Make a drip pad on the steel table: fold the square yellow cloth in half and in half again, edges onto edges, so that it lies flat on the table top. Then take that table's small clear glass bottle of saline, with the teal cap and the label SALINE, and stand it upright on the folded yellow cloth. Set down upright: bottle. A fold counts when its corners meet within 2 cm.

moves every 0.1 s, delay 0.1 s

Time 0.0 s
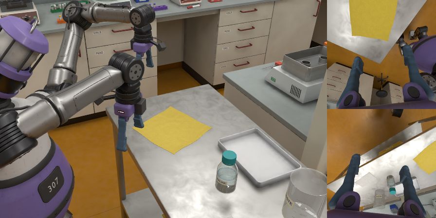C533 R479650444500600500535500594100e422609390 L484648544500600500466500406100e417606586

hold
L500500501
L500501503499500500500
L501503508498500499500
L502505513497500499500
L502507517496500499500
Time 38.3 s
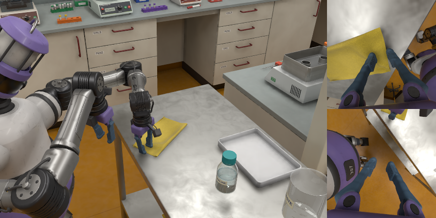C533 R457665464510598519585501448027e436640381 L486710505507600504444507417027e468667581

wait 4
L500501499
L500502499
L500503500
hold
L501503501500500500493
L502504502
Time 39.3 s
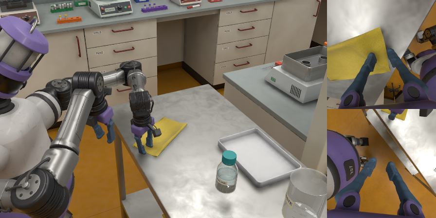C533 R457665464510598519585501448027e436640381 L486710505507600504444507417029e468667581

L503504504500500500485
R501500500 L504504506
L504503506501499500493
L505504507501499500493
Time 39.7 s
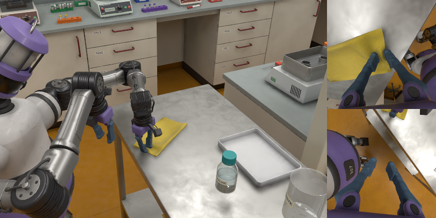C533 R457665464510598519585501448027e436640381 L486710506506600503444506417015e467667582

L503503505500500500495
hold
hold
hold
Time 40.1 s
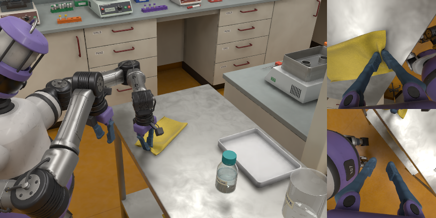C533 R457665464510598519585501448027e436640381 L487710508507600504444507417003e466667583

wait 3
L501488502495499503500
L503473505489497507500
L508468512486497509500
L512471519486498509500
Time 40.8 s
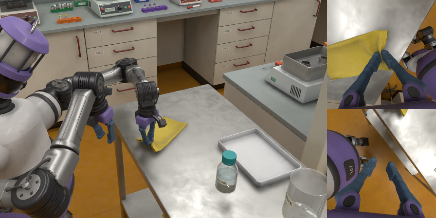C533 R458665464510598519585501448027e436640381 L488703509500600493447494416003e463666586

L516477526486499509500
L519482531486500509500
L521489533485500509500
L522495534484500510500
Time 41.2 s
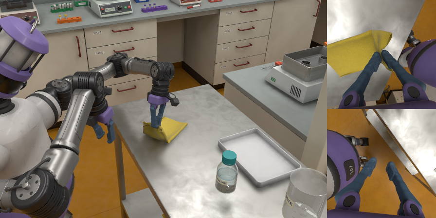C533 R457665464510598519585501448027e436640381 L496693521487595472450469419003e453663594

L521499534484500510500
L519502530486500509500
L512502520491500506500
L505501508496500502500
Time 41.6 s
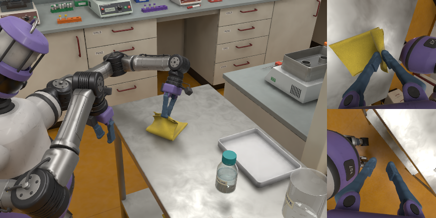C533 R458665464510598519585501448027e436640381 L505693535474583451457444429003e449664597

L501500502
L500500500
hold
hold
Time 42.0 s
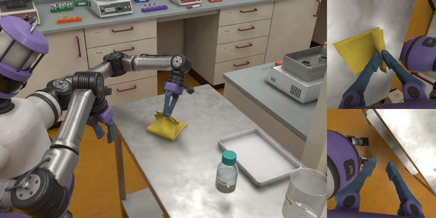C533 R458665464510598519585501448027e436640381 L505693536473582449457443430003e448664597

hold
hold
hold
hold
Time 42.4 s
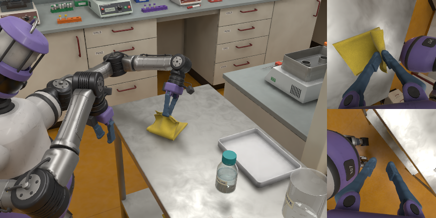C533 R458665464510598519585501448027e436640381 L505693536473582449457443430003e449664597

hold
hold
hold
hold
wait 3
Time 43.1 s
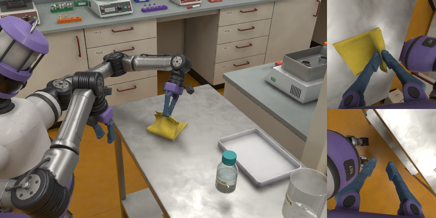C533 R458665464510598519585501448027e436640381 L505693536473582449457443430003e449664597

hold
hold
hold
hold
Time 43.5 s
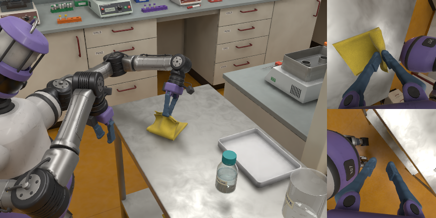C533 R458665464510598519585501448027e436640381 L505693536473582449457443430003e449664597

hold
hold
hold
hold
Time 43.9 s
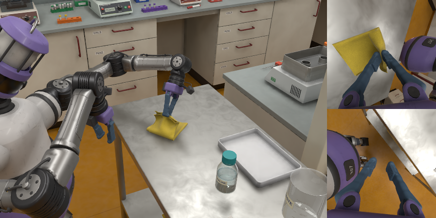C533 R458665464510598519585501448027e436640381 L505693536473582449457443430003e449664597

hold
hold
hold
hold
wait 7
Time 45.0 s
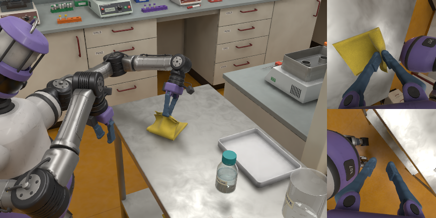C533 R458665464510598519585501448027e436640381 L505693536473582449457443430003e449664597

hold
hold
hold
hold
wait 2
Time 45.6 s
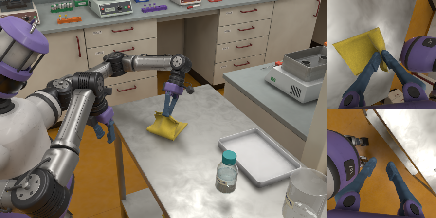C533 R458665464510598519585501448027e436640381 L505693536473582449457443430003e449664597

hold
hold
hold
hold
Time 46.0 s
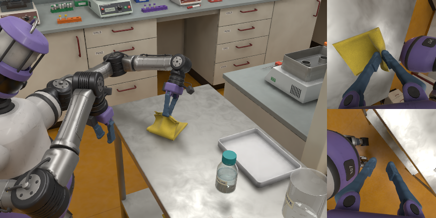C533 R458665464510598519585501448027e436640381 L505693536473582449457443430003e449664597

hold
hold
hold
hold
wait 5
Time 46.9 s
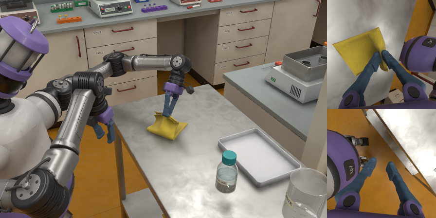C533 R458665464510598519585501448027e436640381 L505693536473582449457443430003e449664597

hold
hold
hold
hold
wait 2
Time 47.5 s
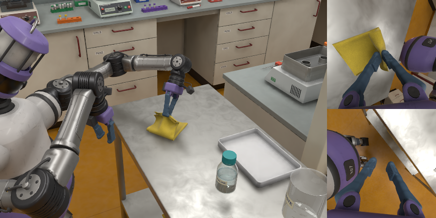C533 R458665464510598519585501448027e436640381 L505693536473582449457443430003e449664597

hold
hold
hold
hold
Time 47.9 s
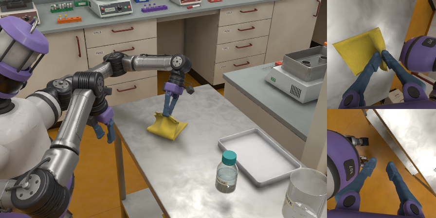C533 R458665464510598519585501448027e436640381 L505693536473582449457443430003e449664597

hold
hold
hold
hold
hold
